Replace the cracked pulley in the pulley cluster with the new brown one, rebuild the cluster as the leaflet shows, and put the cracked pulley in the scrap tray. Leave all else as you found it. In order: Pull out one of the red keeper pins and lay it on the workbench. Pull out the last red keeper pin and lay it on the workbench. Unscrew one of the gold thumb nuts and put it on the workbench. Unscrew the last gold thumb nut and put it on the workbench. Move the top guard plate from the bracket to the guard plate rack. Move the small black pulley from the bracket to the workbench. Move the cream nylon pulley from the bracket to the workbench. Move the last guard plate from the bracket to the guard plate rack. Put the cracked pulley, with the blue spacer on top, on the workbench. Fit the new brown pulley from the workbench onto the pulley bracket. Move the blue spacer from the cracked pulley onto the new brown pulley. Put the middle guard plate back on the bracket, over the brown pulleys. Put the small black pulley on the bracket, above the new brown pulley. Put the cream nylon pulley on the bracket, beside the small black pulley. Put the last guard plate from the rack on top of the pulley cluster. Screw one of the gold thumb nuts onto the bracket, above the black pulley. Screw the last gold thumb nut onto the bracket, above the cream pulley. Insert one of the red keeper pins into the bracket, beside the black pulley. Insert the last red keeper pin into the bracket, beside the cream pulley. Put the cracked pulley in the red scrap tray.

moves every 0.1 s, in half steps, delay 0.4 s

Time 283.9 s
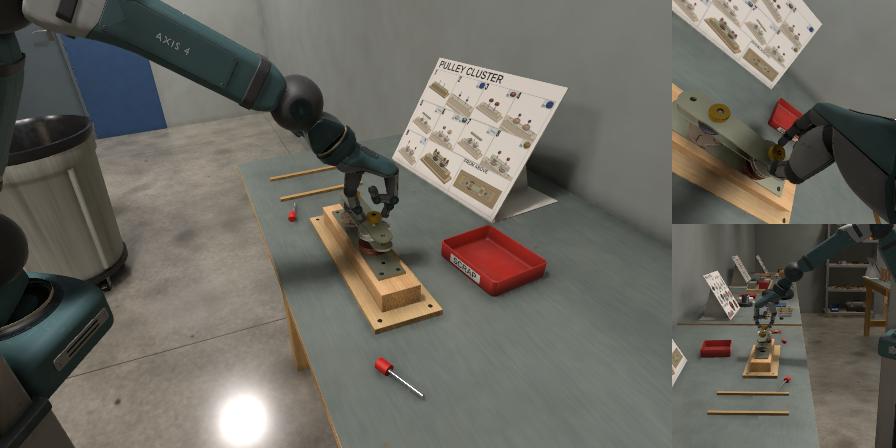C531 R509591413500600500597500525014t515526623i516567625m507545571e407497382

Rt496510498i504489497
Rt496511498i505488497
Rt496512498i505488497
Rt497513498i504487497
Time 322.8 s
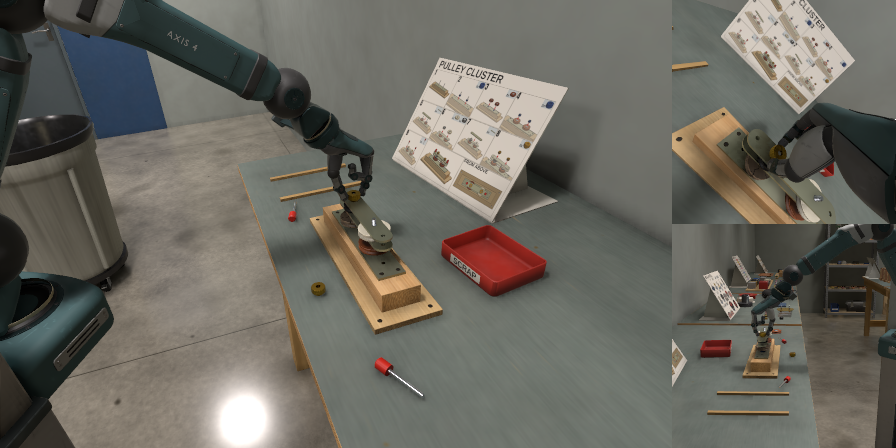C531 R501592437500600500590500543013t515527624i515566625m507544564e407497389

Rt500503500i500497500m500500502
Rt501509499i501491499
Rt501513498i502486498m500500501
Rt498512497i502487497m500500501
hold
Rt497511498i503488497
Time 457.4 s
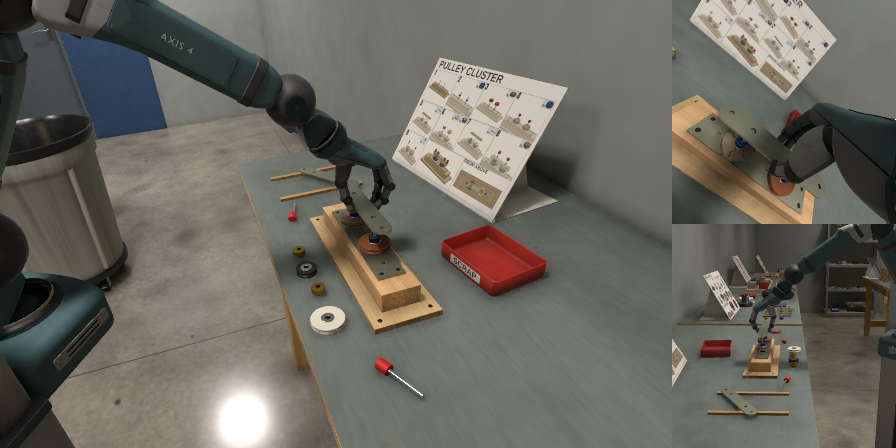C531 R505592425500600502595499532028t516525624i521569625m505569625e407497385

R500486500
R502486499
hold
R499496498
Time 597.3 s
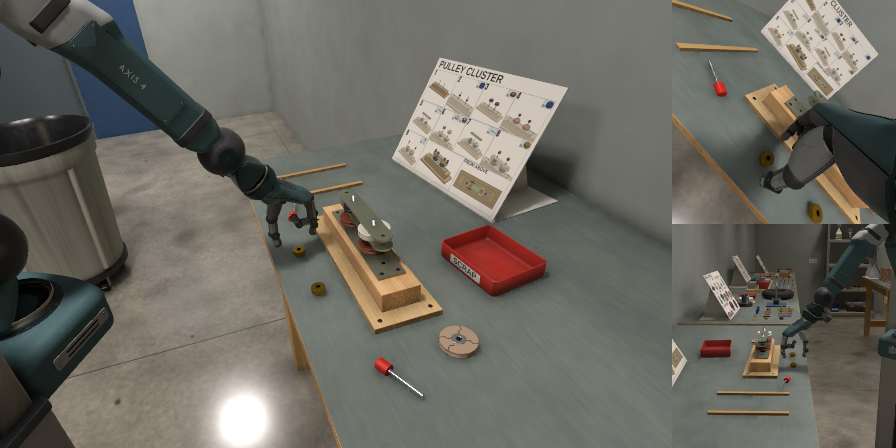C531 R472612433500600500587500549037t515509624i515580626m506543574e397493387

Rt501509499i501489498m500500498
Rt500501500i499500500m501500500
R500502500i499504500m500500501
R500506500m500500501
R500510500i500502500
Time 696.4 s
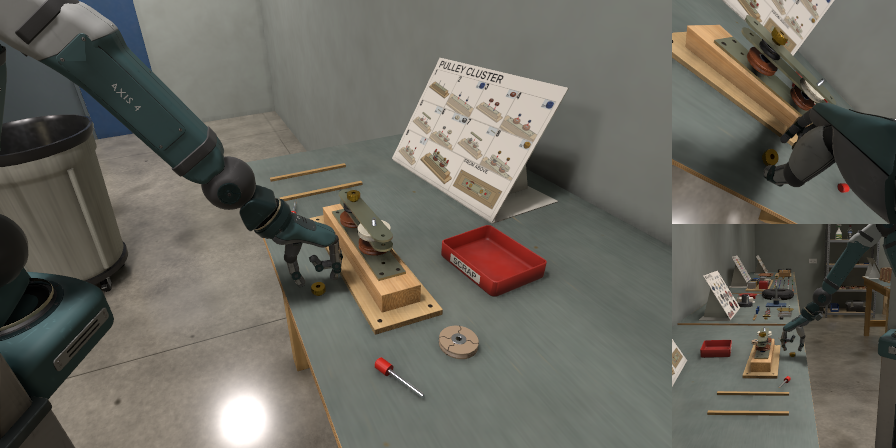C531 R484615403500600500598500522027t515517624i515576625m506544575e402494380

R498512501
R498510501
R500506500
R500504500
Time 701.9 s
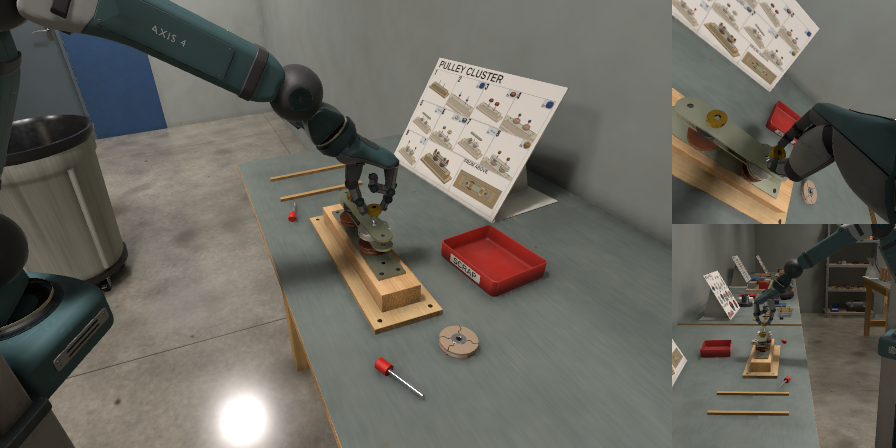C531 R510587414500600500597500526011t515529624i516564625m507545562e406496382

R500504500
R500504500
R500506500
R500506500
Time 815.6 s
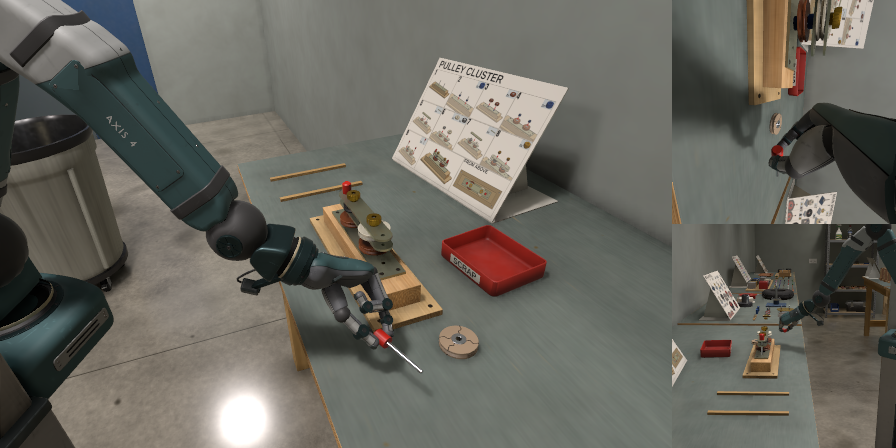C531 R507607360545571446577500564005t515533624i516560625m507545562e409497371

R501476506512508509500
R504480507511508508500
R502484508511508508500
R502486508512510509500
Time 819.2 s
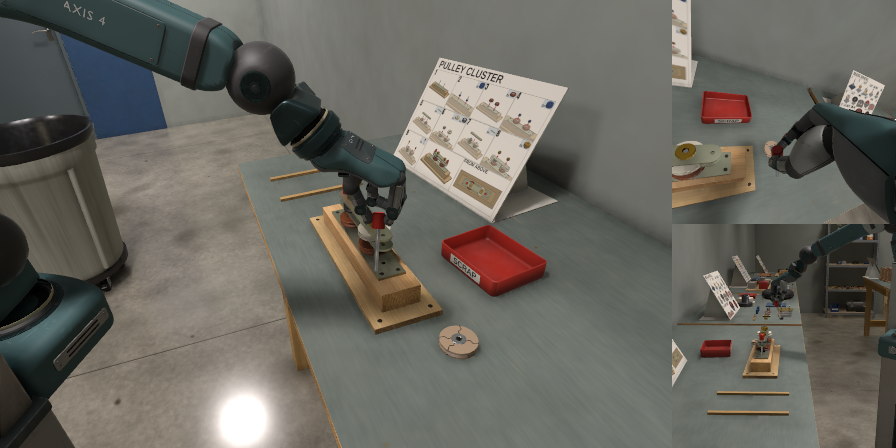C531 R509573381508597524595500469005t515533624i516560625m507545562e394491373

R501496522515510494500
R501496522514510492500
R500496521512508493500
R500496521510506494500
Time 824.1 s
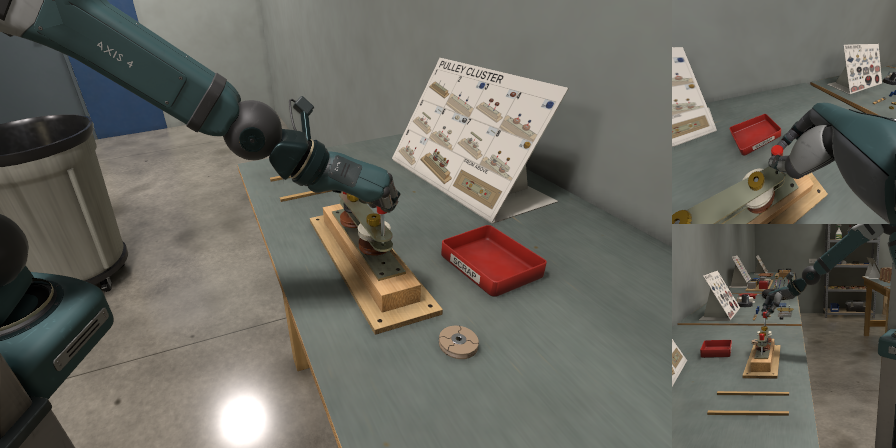C531 R512581403532578553586500448005t515533624i516560625m507545562e397492377

R500506500
R502506499
R502504499
hold
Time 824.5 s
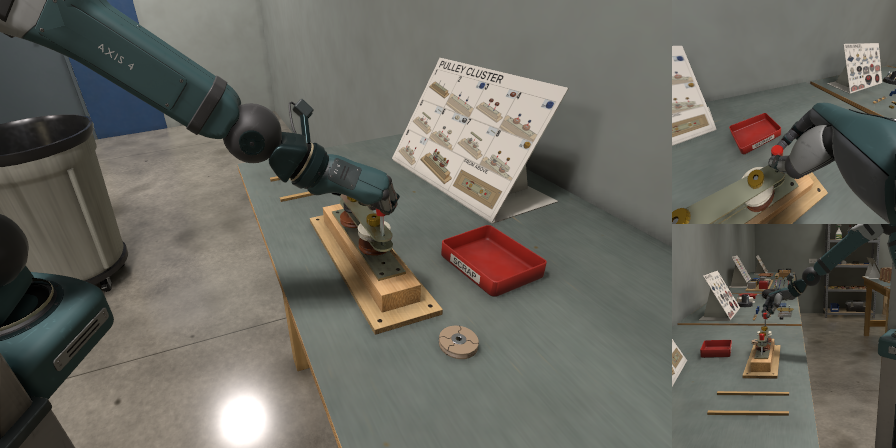C531 R512582403532578553586500448005t515533624i516560625m507545562e397492377

R499502498
hold
hold
hold
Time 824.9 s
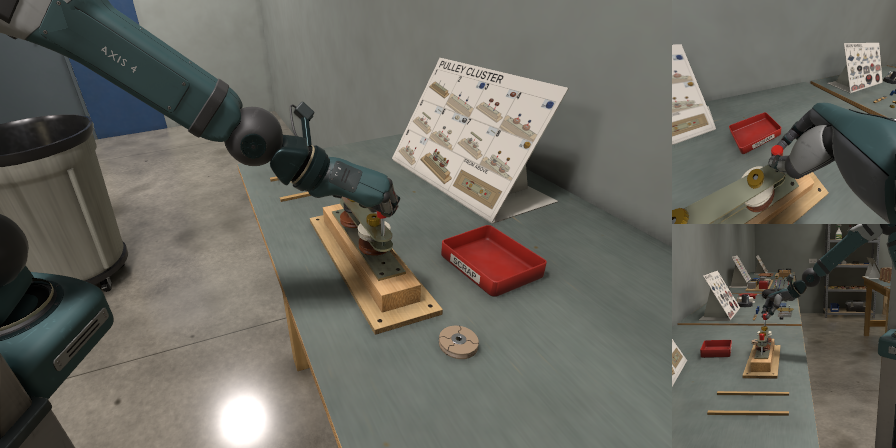C531 R512583403532578553586500448005t515533624i516560625m507545562e398493377

hold
R499502503
hold
hold
hold
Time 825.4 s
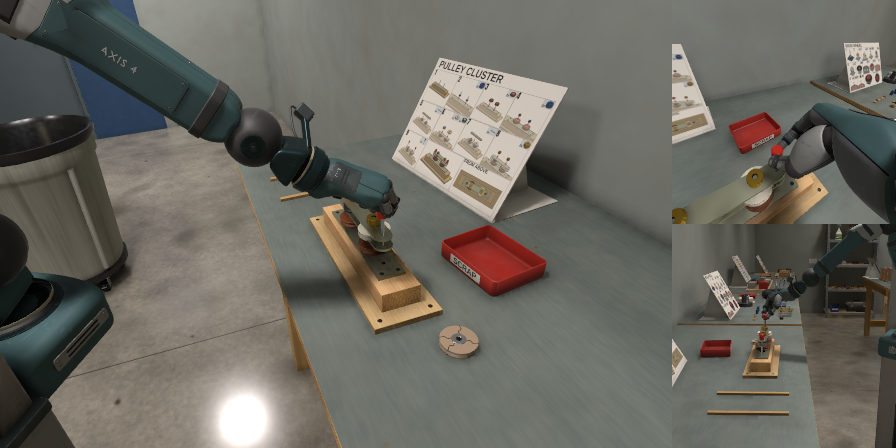C531 R512583403532578553586500448005t516533624i516560625m507545562e398493377

Rt502519493i503484494
R502502499i503483494
R503504501t502520493i503482494
R501506502i503482493
R500508500
R500512500
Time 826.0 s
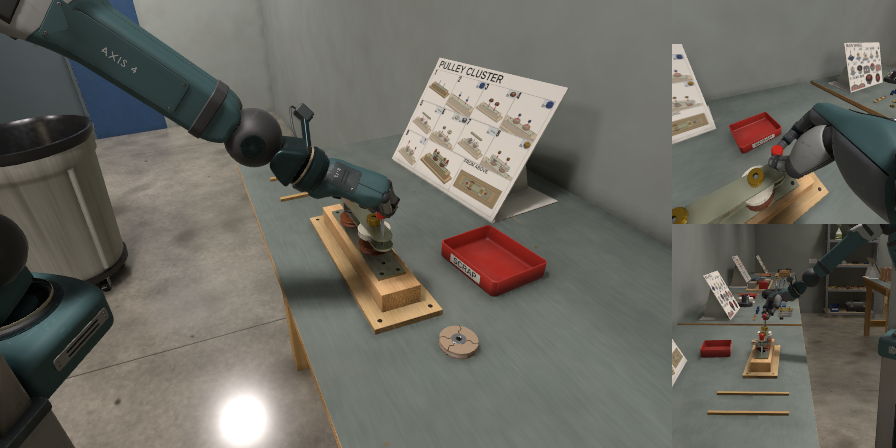C531 R512583403532578553586500448004t516533624i516560625m507545562e398493377

R500514500
R501512502
R500510500
R500514500
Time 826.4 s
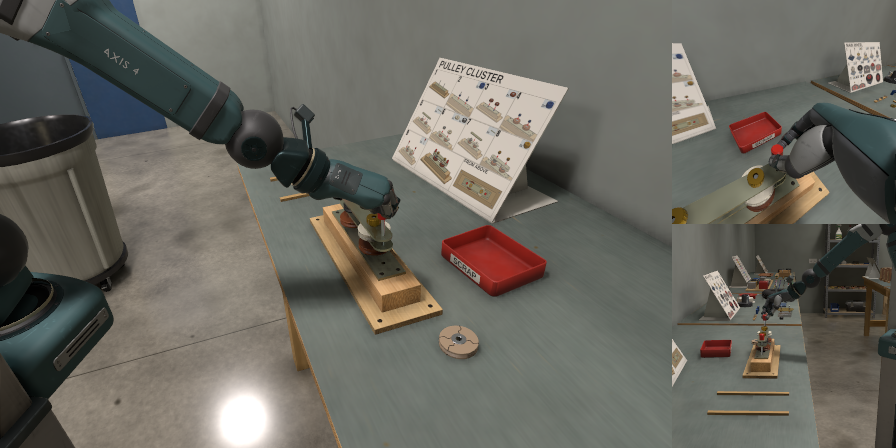C531 R512584403532578553586500448004t516534624i516560626m507545562e399493377

R501516502
R503516501
R502518499
R500516500
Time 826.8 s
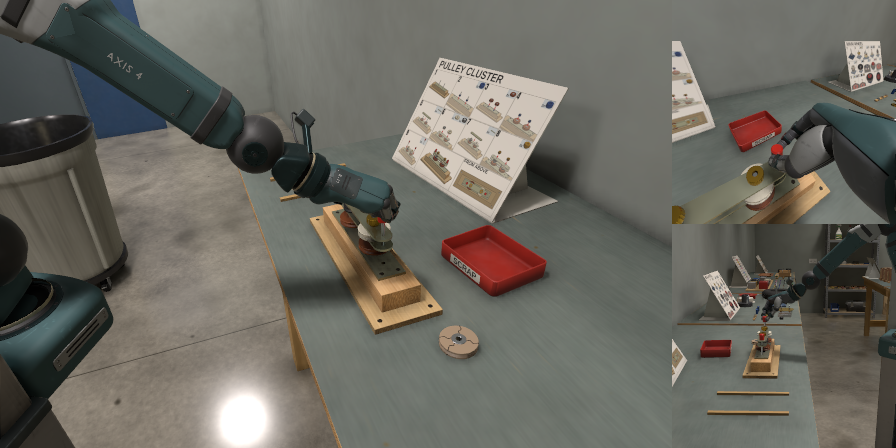C531 R512586403533578554586500448004t516534624i516560625m507545562e400493377

R500516500
R500516500
R500518500
R500516500
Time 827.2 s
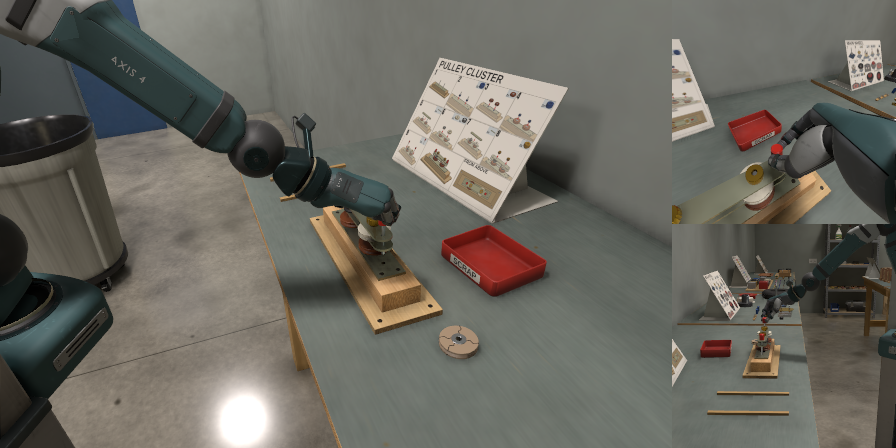C531 R512587403533578554586500448004t517534624i517560625m507545562e401494377

R501516502
R501514502
R501514502
R500514500
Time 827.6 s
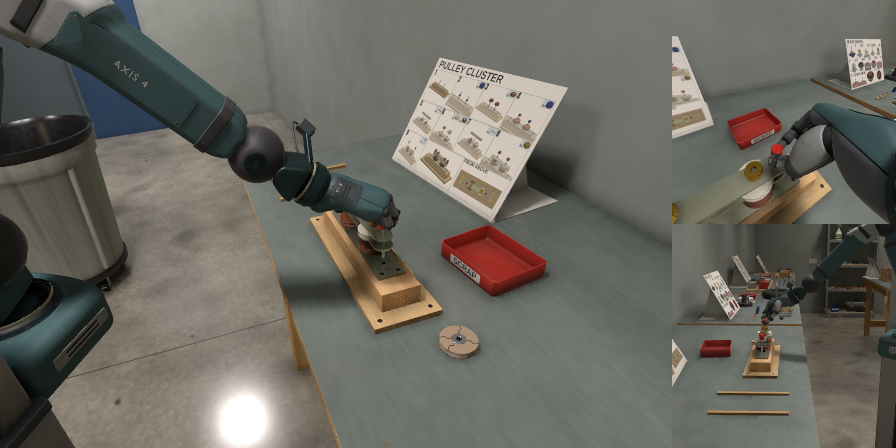C531 R512589403533578554586500448004t517533624i517560625m507545562e402494378

R500514500
R500514500
hold
R500512500
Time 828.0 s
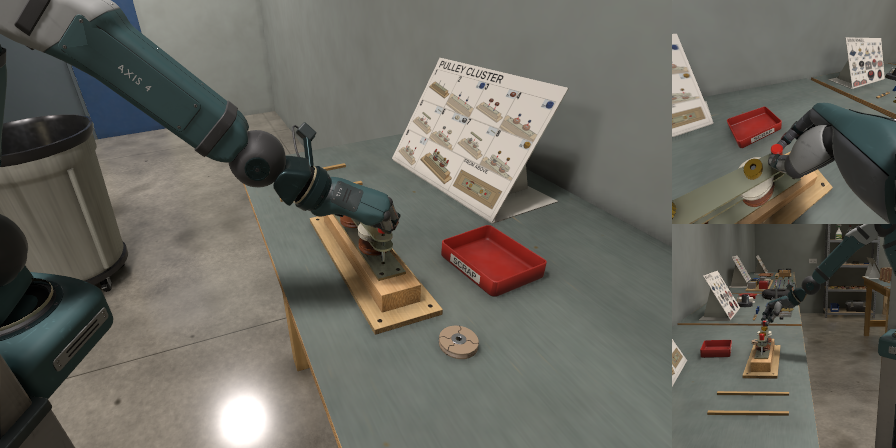C531 R512591403533578554586500448004t517534624i517560625m507545562e403494378

hold
R500510500
R500510500
R500510500
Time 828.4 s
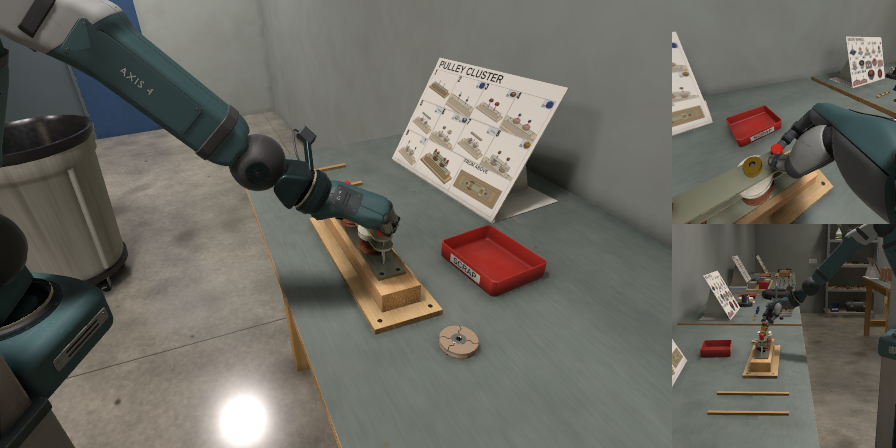C531 R512592403533578554586500448004t517533624i517560625m507545562e404495378

R501510502
R503510501
R503510501
Rt499519493i502481493
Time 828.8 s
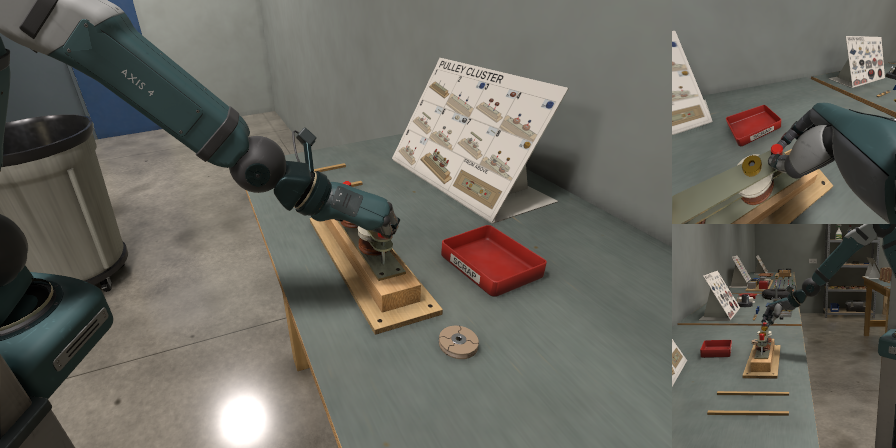C531 R512593403533578553586500448004t517533624i517560625m507545562e404495378

hold
hold
R500508500
R500506500499500503500
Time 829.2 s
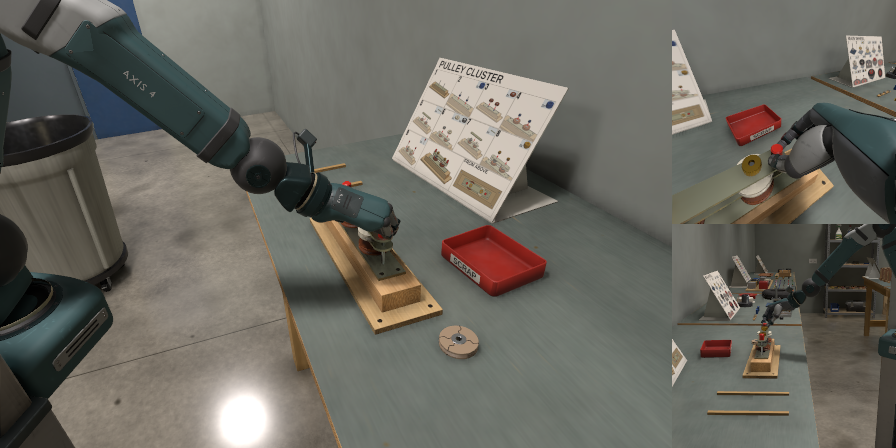C531 R512593403533578553586500448004t517533624i516560625m507545562e405495378

R503504501
R503500501
R503498501
R503496501
hold
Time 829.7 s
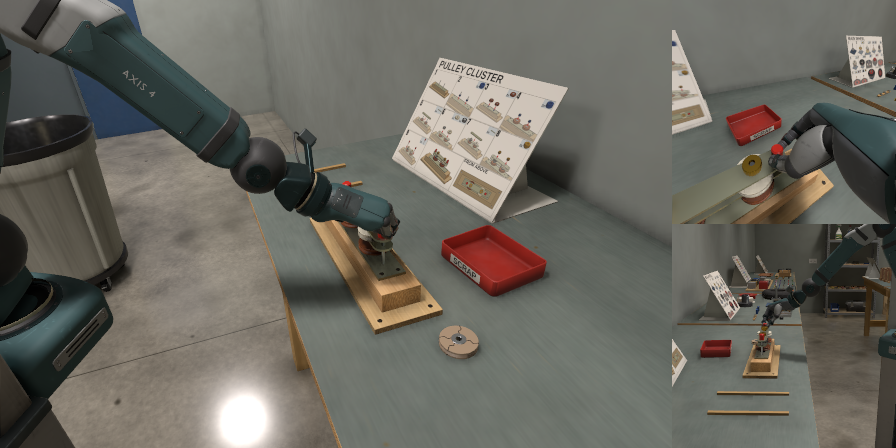C531 R512593403532578553586500448004t516533624i516560625m507545562e404495378

R503496501
R501494502
hold
hold
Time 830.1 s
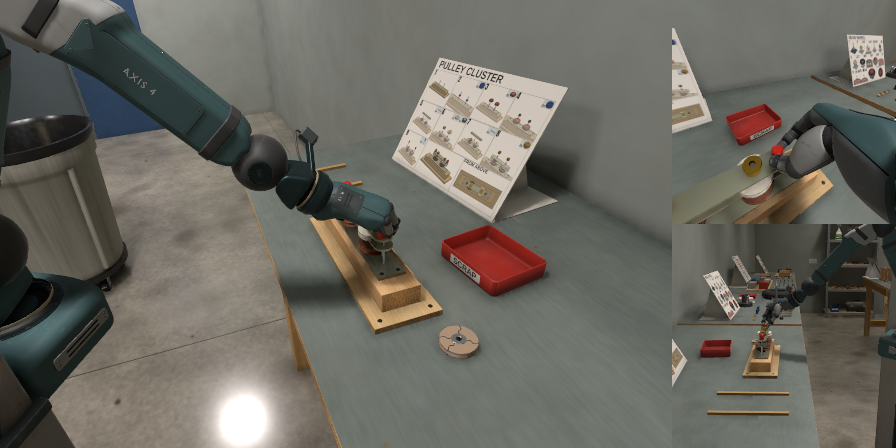C531 R512593403531579553586501448004t515533624i515560626m507545562e404495378

R502496499
hold
hold
hold
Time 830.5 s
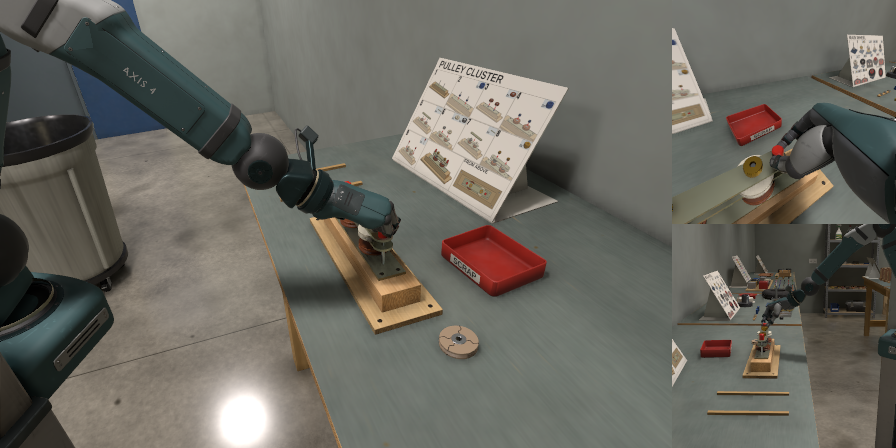C531 R512592404531579553586501449004t514534624i515560626m507545562e404495378

R500500500
Rt504519493
hold
hold
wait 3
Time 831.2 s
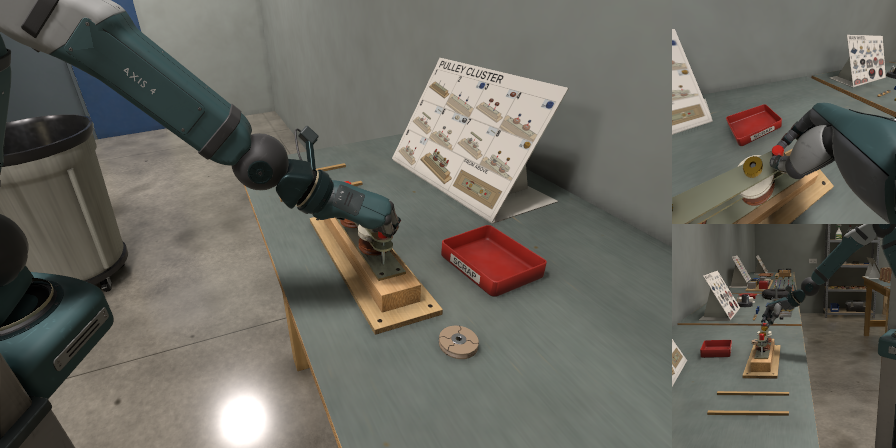C531 R512592403532578553586501449004t514534624i515560626m507545562e404495378

hold
R500500500t502513496i502486495
Rt501504499i501496499
Rt500499500i500501500
Rt500497500i500503500
Rt500495500i499506500m500500501
Rt501492500i500509499m500500502
Ri500506499m500499507
Rt501497500i500503500m500497506
Rm500499508
Rm500500506
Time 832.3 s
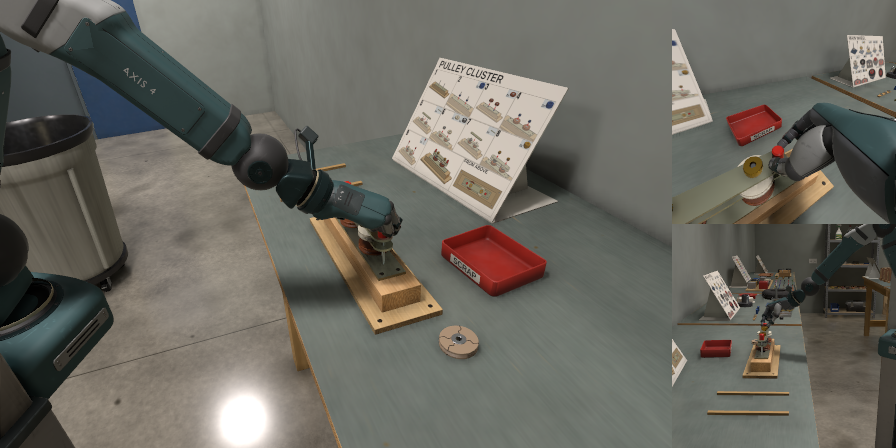C531 R512592404532578553586500449011t514529624i515565626m507545563e404495378

Ri500499500m500501504
hold
hold
R498494501
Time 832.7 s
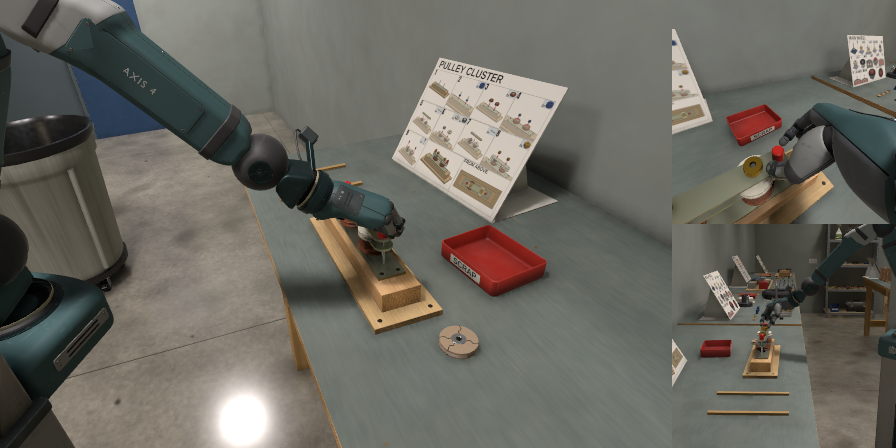C531 R512592404532578553586500449017t515525624i515570626m507543571e404495378

R497490499
R497486499499500498500
R500484500
R501478502
R503470501
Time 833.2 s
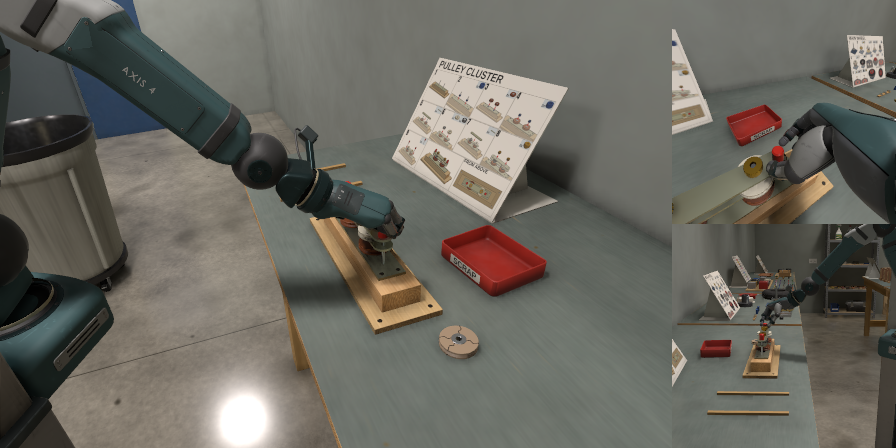C531 R512592404532578553586500449017t515525624i515569626m507543574e404495378

R502460499498500501500
R503458494
R508466489495498503500
R513478486491498505500
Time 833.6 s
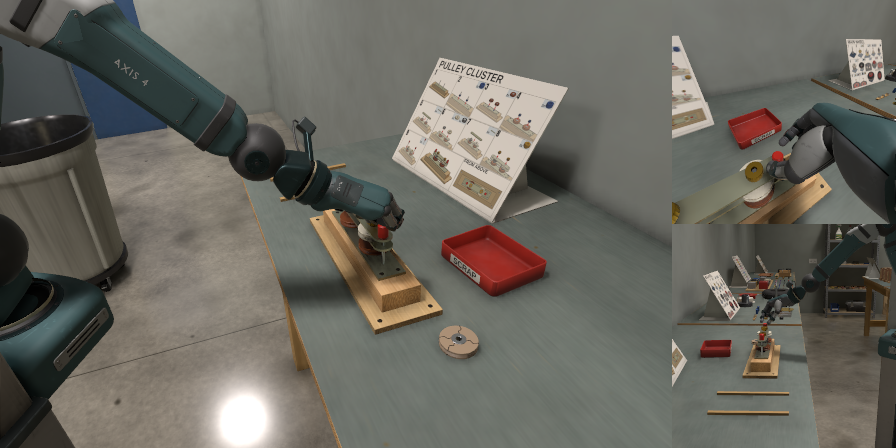C531 R512588404532578553586500449017t515525624i515569626m507543574e402494378

R515490482490496506500
R515498478490496506500
R516502475490496506500
R519504476488496507500
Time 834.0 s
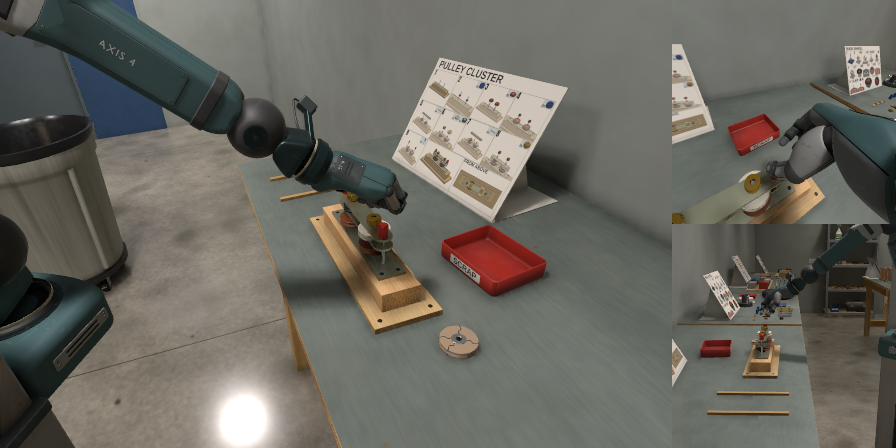C531 R514580402530581551586500450017t515525624i515569626m507543574e398493377

R520504475488494507500
R521504472488494507500
R518502471486492508500
R518502471486492508500
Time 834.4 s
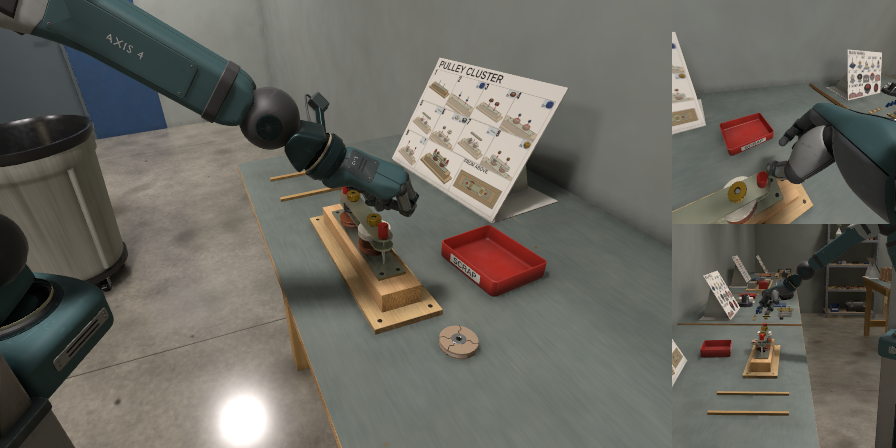C531 R516580397525585546588500452017t515525624i515569626m507543574e400493376

R518502471485490506500
R521500472487490505500
R522502474487490505500
R522506474485488506500
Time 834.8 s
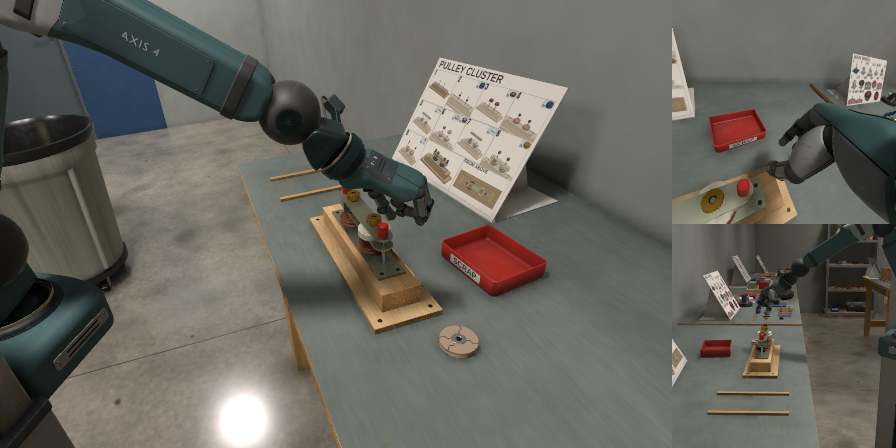C531 R520581392518590539590500457017t515525624i515569626m507543574e404495375

R520512475485486506500
R520516475486486503500
R519518476486488503500
R518518474486486503500
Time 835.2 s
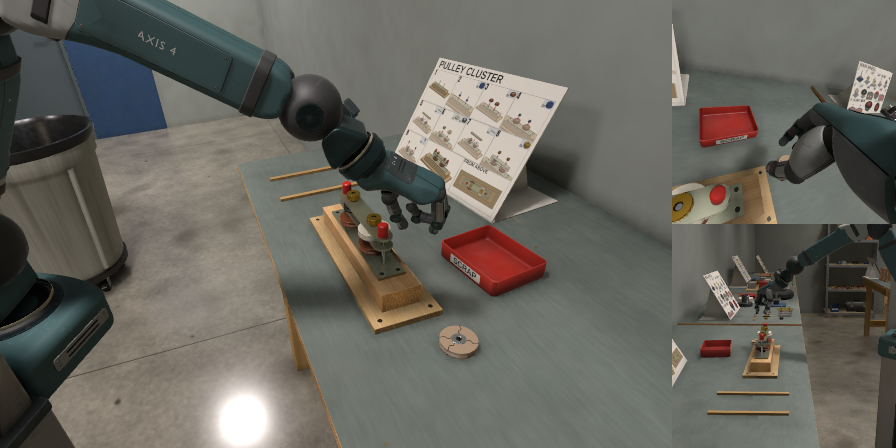C531 R524582386512594531593500463017t515525624i515569626m507543574e409497375

R518520474486486503500
R518522474486486503500
R516518475486486503500
R514518476486486503500
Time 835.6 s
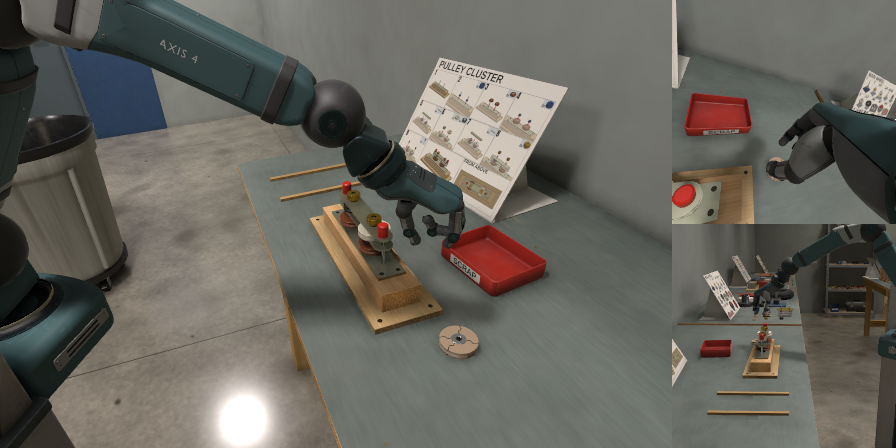C531 R529586380506598520597500474017t515525624i515569626m507543574e416500373

R512516477488486502500
R513518479489488501500
R513518479488488500500
R512520480488488500500
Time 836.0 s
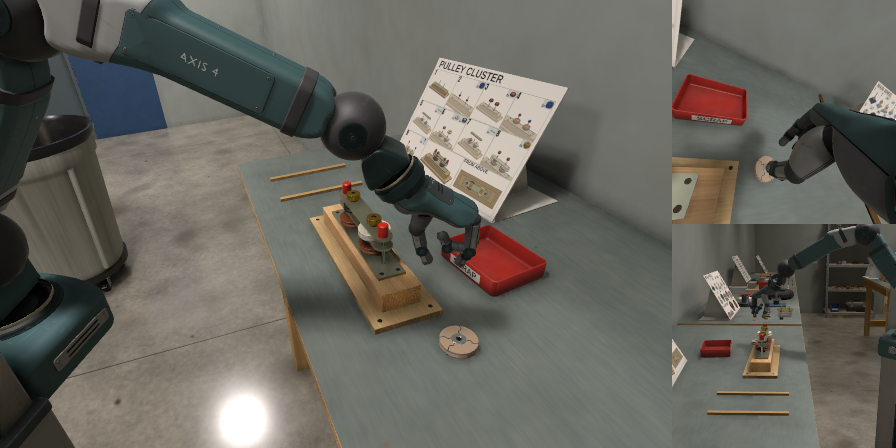C531 R532589376502599512599500483017t515525624i515569626m507543574e420503372

R511530483491492500500
R507542487496496500500
R505550493
R503546494
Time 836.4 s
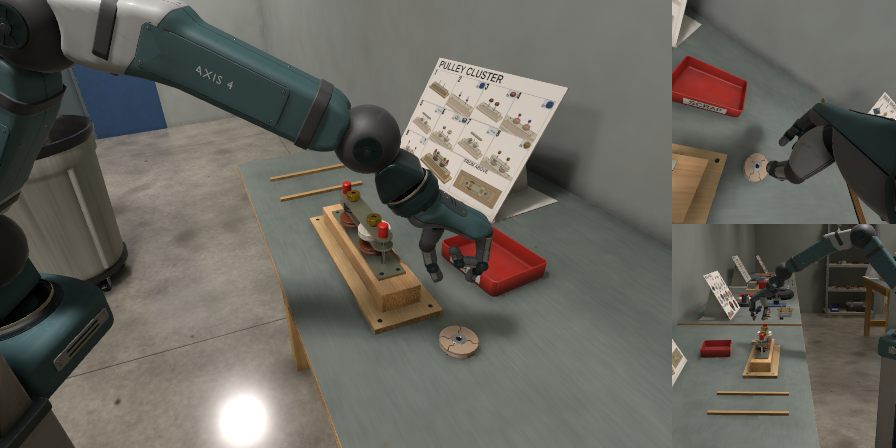C531 R534593371501600503600500492017t515525624i515569626m507543574e424506371

R503530496
hold
hold
hold
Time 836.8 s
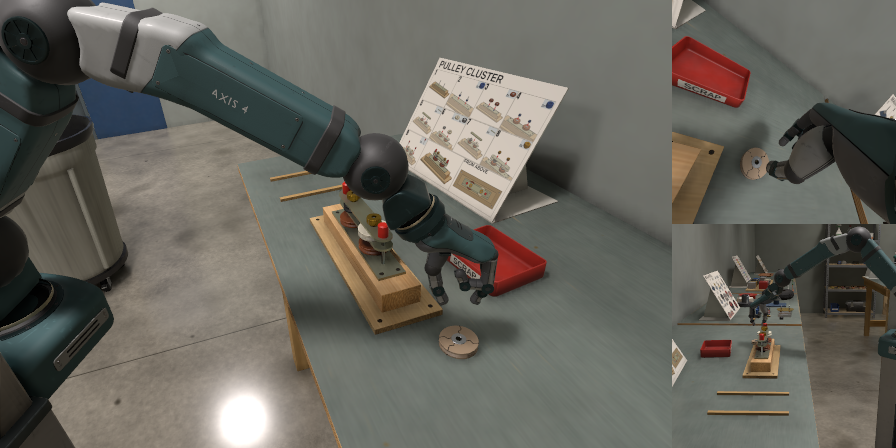C531 R536602368500600500600500495017t515525624i515569626m507543574e428509370

hold
hold
Rt500496501i500505501m499500505
Rt500485502i500517502m499505522
Rt500473501i502525501m497527544
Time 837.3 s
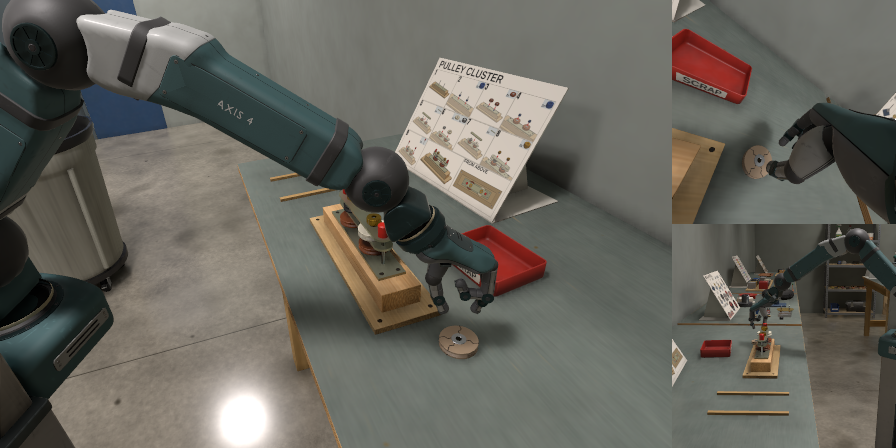C531 R536604368500600500600500495017t515525624i515569626m507543574e429510370

Rt500469499i503529498m497552545
Rt500477497i506521497m498552528
Rm501534508
Rm501519500
hold
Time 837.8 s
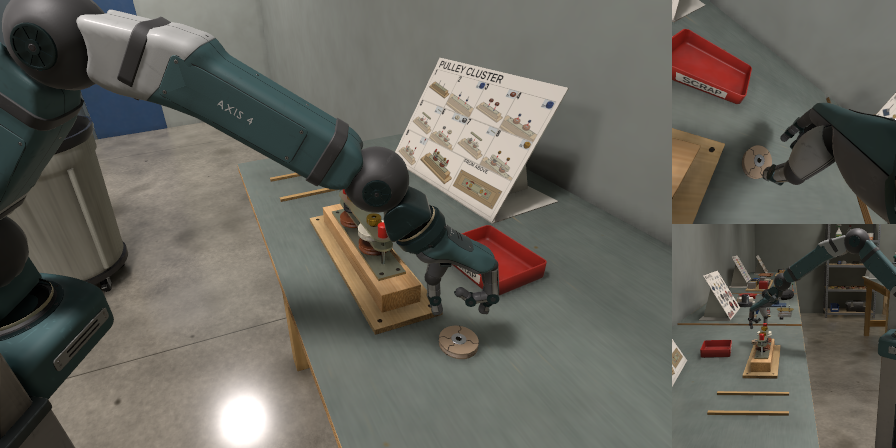C531 R536604368501600500600499495040t515511626i515585628m505548598e429510370

hold
hold
R500504500t500509501i500495501m500494500
R502512499i500489501m500488500
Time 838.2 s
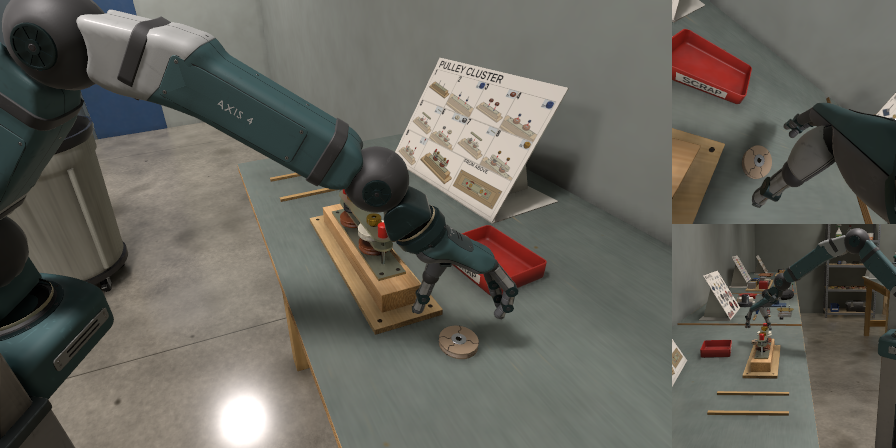C531 R536604368501600500600499495096t515489623i521604625m504601626e429510370

R503526501
R503536501t500505500m500496500
R501542502i500500499m500497500
R501542502t500504501i500502500m500499500
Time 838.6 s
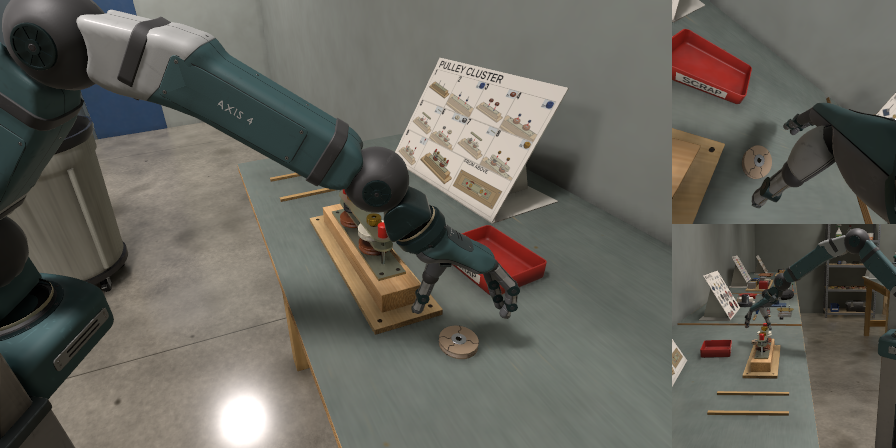C531 R536605368501600500600499495094t515493624i521600626m504603626e430511370

R501538502t500509501i500497501m500496500
R501532502t500501500i500500499m500499500
R501522502t500498500
R500516500t500496499i500501499
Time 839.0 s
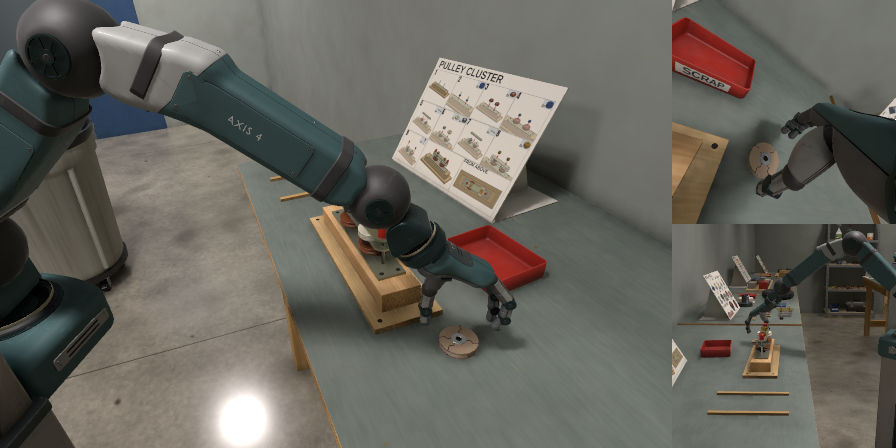C531 R537611368500600500600500495080t515499624i521593626m504595626e432513370

R500512500i500501500
R500510500
R500508500
R500506500
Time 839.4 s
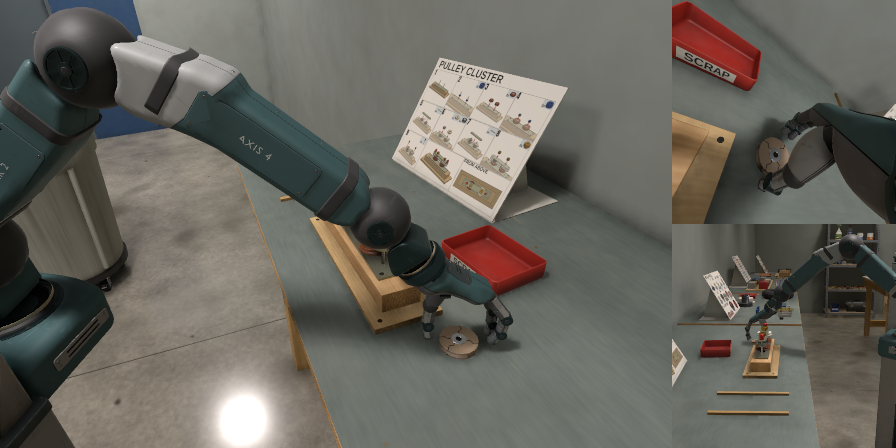C531 R537618369500600500600500495075t515503625i521592625m504593626e435516370

hold
hold
hold
Rt500506500i500494500m500495500
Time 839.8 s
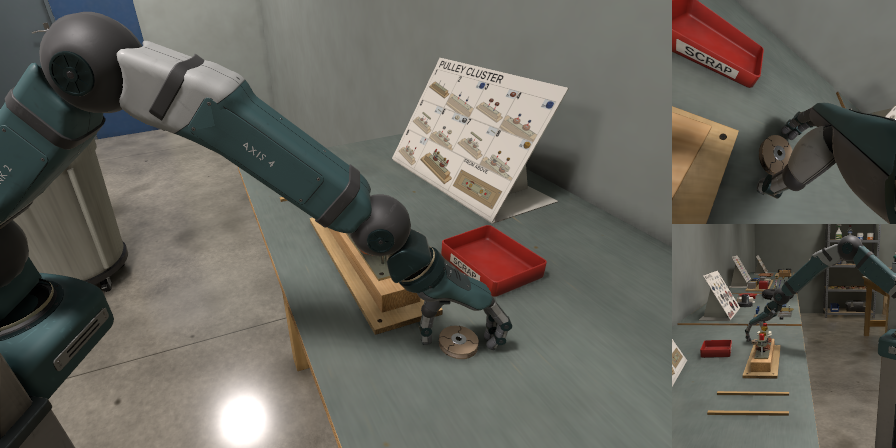C531 R537620369500600500600500495078t515501624i521594625m504593626e436517370

hold
Rt500506500i500495500m500495500
Rt500506500i500494500m500495500
Rt500505500m500495500
Rt500505500i500495500m500495500
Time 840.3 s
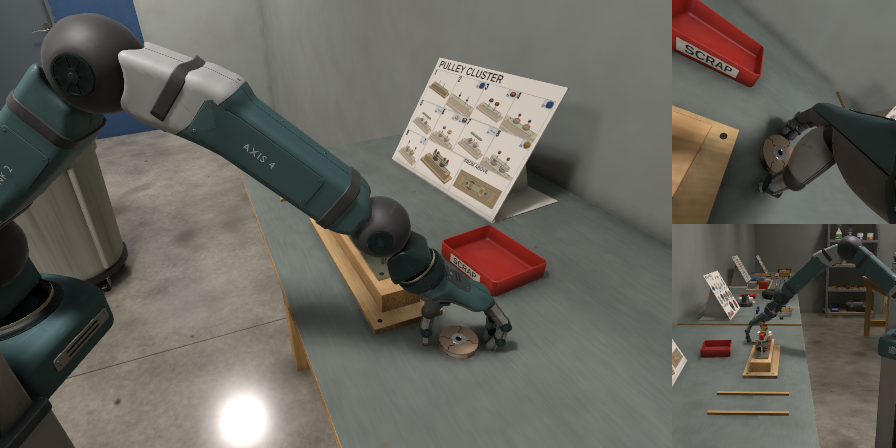C531 R537621369501600500600499495072t515503624i521590625m504591626e436517370

Rt500505500i500495500m500495500
Rt500504500i500495500m500495500
Rt500504500i500495500m500495500
Rt500499500i500501500m500495500
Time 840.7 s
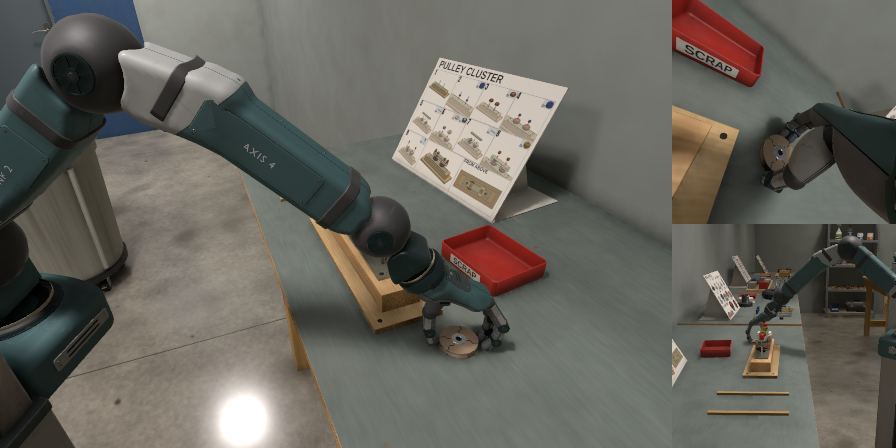C531 R537621369501600500600499495059t515510624i521584625m504585626e436517370

Rt500502500i500499500m500499500
Rt501509499i500495499m500498499
Rt501516499i500490499m500497499
Rt501517498i500490499m500495499
Rt501517498i499489499m500494499
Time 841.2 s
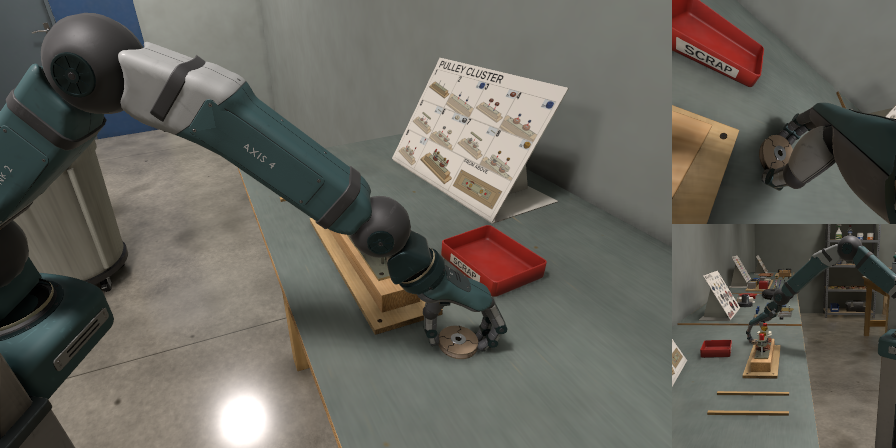C531 R537621369501600500600499495053t515511624i521581625m504579626e436517370

R500490500
R500470500499500503500
R501452502
R506444506500500500500
R513450511503502501500
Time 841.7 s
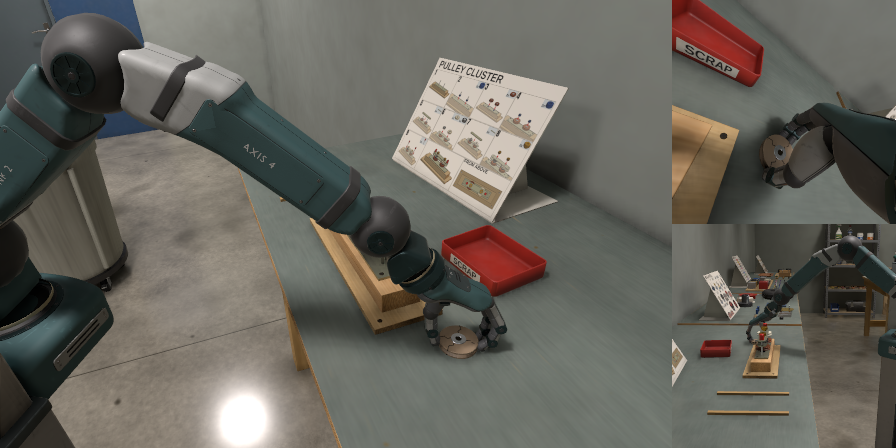C531 R537621369500600500600500495050t515514624i521579625m504579625e436517370

R522458520506504499500
R526466527509506500500
R528470535509508500500
R530472538511508499500
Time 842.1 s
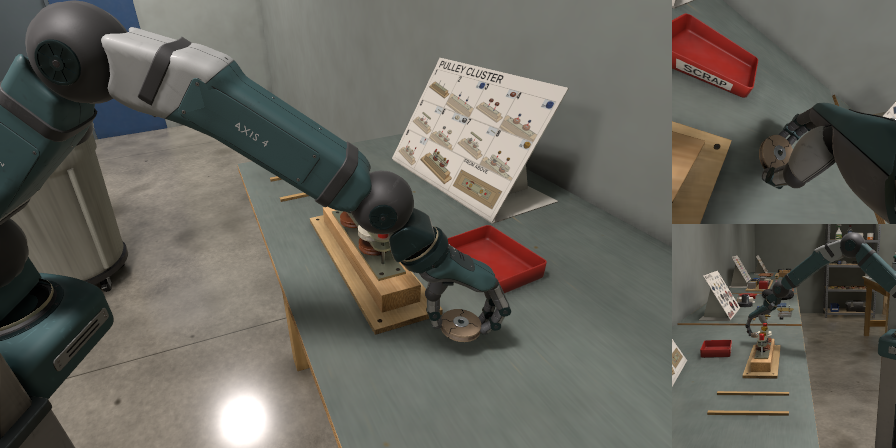C531 R538611369500600501600500495050t515514624i521579625m504579625e433514370

R533472539511508499500
R531476544511508499500
R531486552512506498500
R527492556511506496500
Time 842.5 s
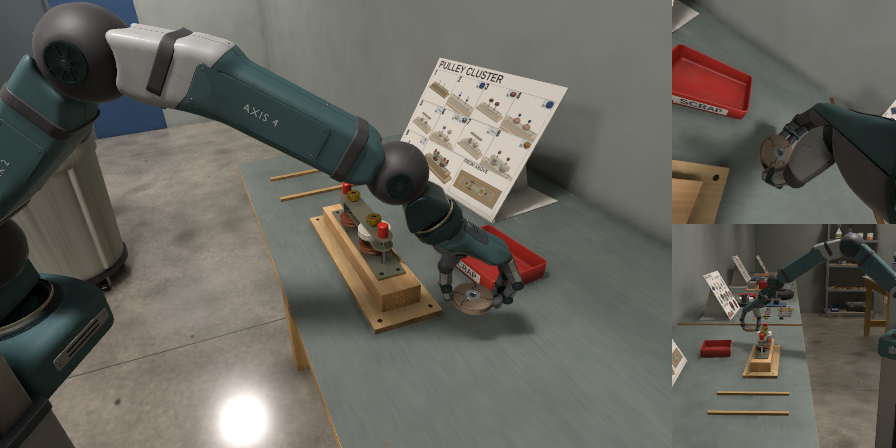C531 R543604375500600506600501490050t515514624i521579625m504579625e434514372

R524496555511506496500
R523496554512506498500t500517498i500489499
R523496554512506498500
R523496554512506498500
